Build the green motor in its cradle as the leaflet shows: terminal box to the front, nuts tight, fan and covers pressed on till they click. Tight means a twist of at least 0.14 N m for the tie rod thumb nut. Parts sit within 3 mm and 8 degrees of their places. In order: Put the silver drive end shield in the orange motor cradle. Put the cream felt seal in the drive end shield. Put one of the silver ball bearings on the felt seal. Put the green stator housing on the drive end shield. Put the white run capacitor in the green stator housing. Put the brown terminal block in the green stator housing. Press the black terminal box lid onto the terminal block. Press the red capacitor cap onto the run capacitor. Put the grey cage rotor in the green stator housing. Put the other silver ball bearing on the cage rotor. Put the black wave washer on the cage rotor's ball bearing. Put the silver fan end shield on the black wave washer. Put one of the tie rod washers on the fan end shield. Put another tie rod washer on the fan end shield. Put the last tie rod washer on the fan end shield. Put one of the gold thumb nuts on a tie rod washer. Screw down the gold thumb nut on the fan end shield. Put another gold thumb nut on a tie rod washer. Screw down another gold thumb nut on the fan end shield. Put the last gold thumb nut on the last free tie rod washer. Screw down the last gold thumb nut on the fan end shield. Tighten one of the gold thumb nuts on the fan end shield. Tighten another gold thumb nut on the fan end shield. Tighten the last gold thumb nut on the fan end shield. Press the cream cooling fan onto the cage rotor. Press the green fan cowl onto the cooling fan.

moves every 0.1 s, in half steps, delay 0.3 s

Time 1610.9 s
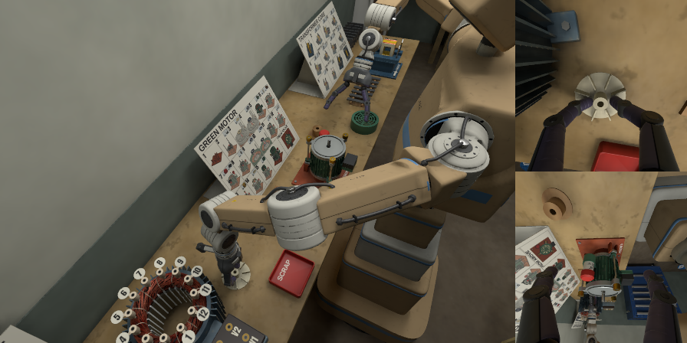C550 R563673461470584455583500444126t500425646i500574647e621595529 L465712335501600501522499597022t500520646i500481647e509612317

Lt500501500i500506500
Lt500498499i500504498
Lt500495498i500508497
Lt500492497i500508496
hold
Lt500494498
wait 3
L504492500
L504488500
L504482500
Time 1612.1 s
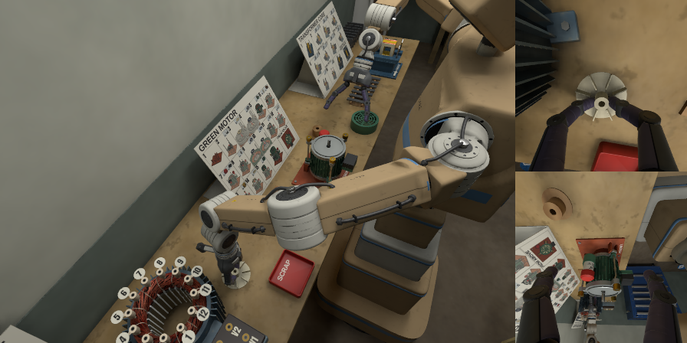C550 R563673461470584455583500444126t500425646i500574647e621595529 L465712335501600501522499597016t500517646i500485646e509612317

L502478500
L502472500
L502470500
L502472500
L502476500
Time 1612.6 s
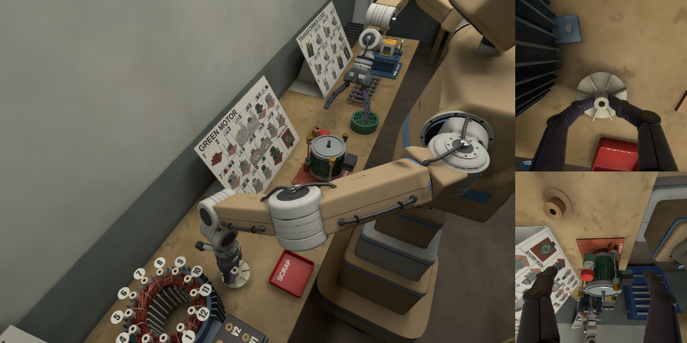C550 R563673461470584455583500444126t500425646i500574647e621595529 L465708335501600501522499597016t500517646i500485646e509609316

L502484500
hold
hold
hold
L506478502
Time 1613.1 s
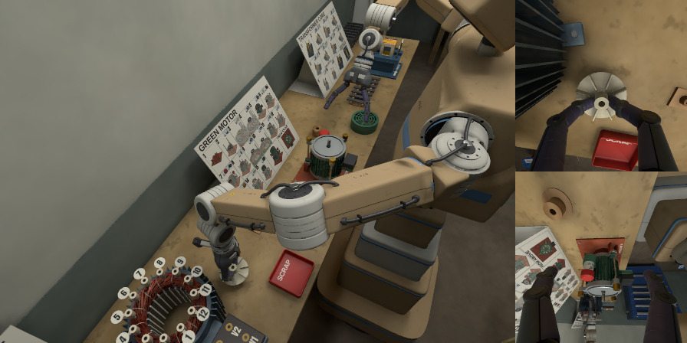C550 R563673461470584455583500444126t500425646i500574647e621595529 L465704334501600501522499597016t500517646i500485646e510607315

L510458504
L514432508
L518418512498502500500
L522412518498504500500
L528420524
L536430533500504498500
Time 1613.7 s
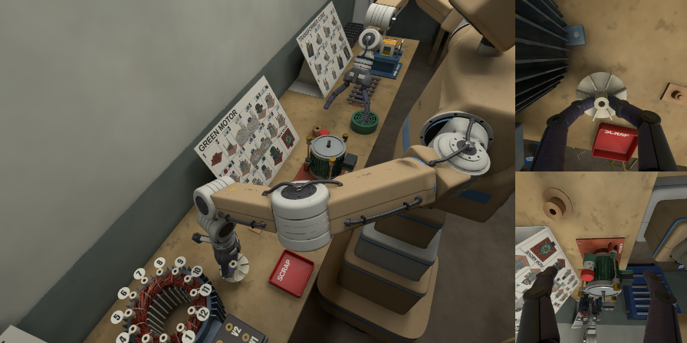C550 R563673460470584455583499444126t500425646i500574647e622595529 L466694335500600501522499597016t500517646i500485646e512600312

L543442541e506464504
L551452549500504498500e504464508
L559454557e504460512
L561460559500504498500e504462516
L563460559e502466520
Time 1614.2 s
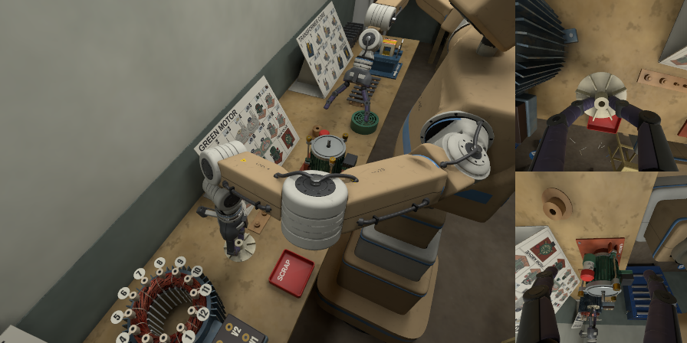C550 R563673460470584455583499444126t500425646i500574647e621595529 L474677343500600500526500597016t500517646i500485646e514591310

L563462561500504498500e502462528
L561464563e502462534
L561466563500504498500e501468538
L561466565500504498500e501466542
L561468565502504498500e503460548
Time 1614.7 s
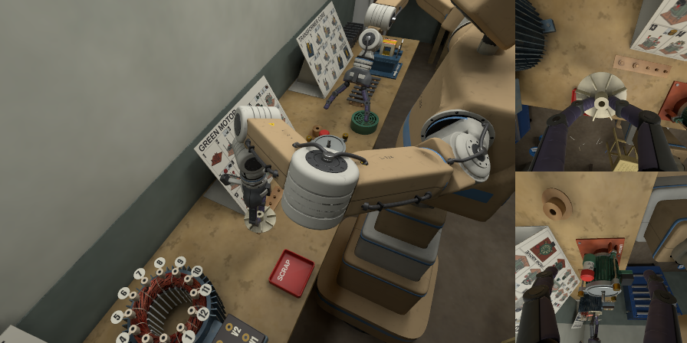C550 R563673461470584455583499444126t500425646i500574647e621595529 L488668357500600500529500596016t500517646i500485646e515583313

L559470563502504498500e505464548
L559474565500504500500
L557478565500504500500
L557484567502504498500
L559488567502506498500
